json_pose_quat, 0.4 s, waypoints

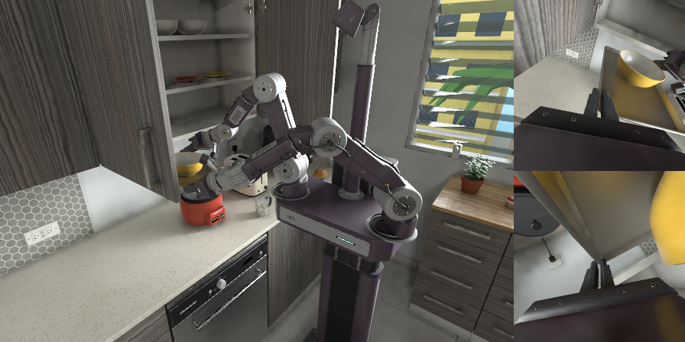R 185 -673 1331, 26 -83 -49, 94 11 31, 7. L 377 -383 1329, 6 -89 -44, -99 -11 10, 9. Camera 899 398 1802, -68 -61 -41, -66 75 -2
{"right": {"position": [0.185, -0.673, 1.331], "rotation": [0.454, 0.629, 0.590, -0.223], "gripper": 0.007}, "left": {"position": [0.377, -0.383, 1.329], "rotation": [0.381, 0.650, -0.547, 0.364], "gripper": 0.009}}

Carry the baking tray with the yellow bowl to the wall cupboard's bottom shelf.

{"right": {"position": [0.178, -0.681, 1.427], "rotation": [0.454, 0.630, 0.589, -0.224], "gripper": 0.000}, "left": {"position": [0.370, -0.389, 1.426], "rotation": [0.379, 0.649, -0.548, 0.366], "gripper": 0.000}}
